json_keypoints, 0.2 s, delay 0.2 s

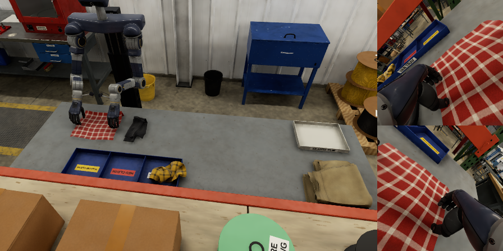R 523 -106 23, 1 0 -100, 100 -3 1, 51, tips 15 14 124, 21 80 126, 4 80 125, -12 80 121, -27 82 109. L 533 130 22, 1 0 -100, -100 2 -1, 51, tips 15 -14 125, 21 -80 126, 4 -80 126, -13 -80 122, -27 -82 110. Base. Camera 1684 790 1183, -71 -9 -70, -11 99 -2
{"right": {"points": [521.7, -105.8, 143.2, 488.1, -105.3, 22.7, 558.6, -107.3, 23.7], "thumb": [15.0, 14.0, 124.2], "index": [20.8, 79.5, 125.6], "middle": [3.9, 79.6, 125.0], "ring": [-12.5, 79.8, 121.3], "little": [-27.2, 81.5, 108.9]}, "left": {"points": [531.9, 130.2, 141.6, 497.9, 131.0, 21.2, 568.6, 129.4, 22.0], "thumb": [15.0, -14.1, 124.6], "index": [20.6, -79.8, 125.6], "middle": [4.2, -79.7, 125.5], "ring": [-12.8, -80.0, 121.7], "little": [-27.4, -81.7, 109.7]}, "base": [0.0, 0.0, 0.000]}

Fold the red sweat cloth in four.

{"right": {"points": [519.0, -105.6, 140.8, 485.7, -105.1, 20.3, 556.0, -107.2, 21.4], "thumb": [15.0, 13.5, 123.7], "index": [20.8, 79.8, 124.7], "middle": [4.0, 80.3, 124.5], "ring": [-12.6, 79.5, 121.1], "little": [-27.2, 81.7, 108.9]}, "left": {"points": [528.5, 128.4, 138.2, 494.8, 129.1, 17.7, 565.3, 127.5, 18.7], "thumb": [15.0, -14.4, 124.6], "index": [20.6, -79.6, 125.6], "middle": [4.2, -79.7, 125.6], "ring": [-12.8, -79.4, 121.6], "little": [-27.3, -81.7, 109.7]}, "base": [-0.1, 0.2, 0.000]}
